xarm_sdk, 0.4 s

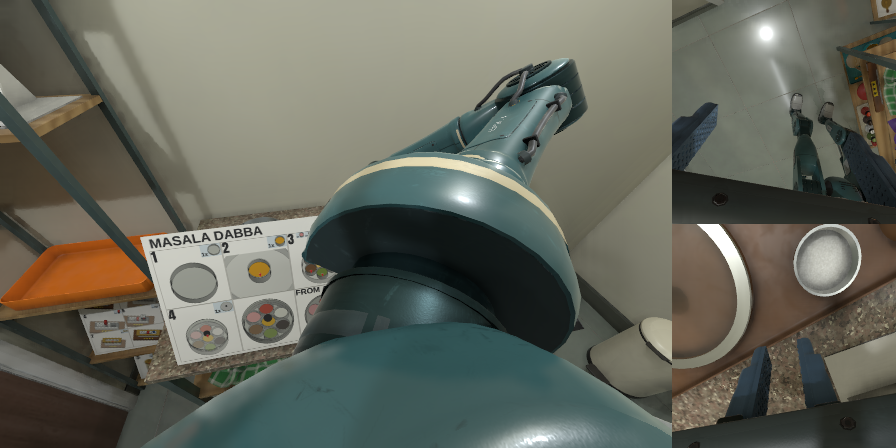R 178 -550 933, 1 1 -100, -41 91 0, 24. L 439 330 1263, 0 0 -100, 0 -100 0, 110. Base. Head -66 43. Camera 63 -76 1440, 30 -67 -68, -91 -41 0
right.set_servo_cartesian([178.3, -550.5, 932.9, -180.0, 0.8, -155.6])
right.set_gripper_position(188)
left.set_servo_cartesian([438.8, 330.0, 1262.9, 180.0, 0.0, 0.1])
left.set_gripper_position(850)
base.move(0.0, 0.0, 0.0)
head.move(-66.0, 42.9)

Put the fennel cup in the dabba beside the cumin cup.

right.set_servo_cartesian([86.6, -519.6, 931.1, -180.0, 0.4, -165.9])
left.set_servo_cartesian([438.9, 330.0, 1263.2, 180.0, 0.0, 0.1])
base.move(-0.1, -0.1, 0.0)
head.move(-65.8, 43.0)
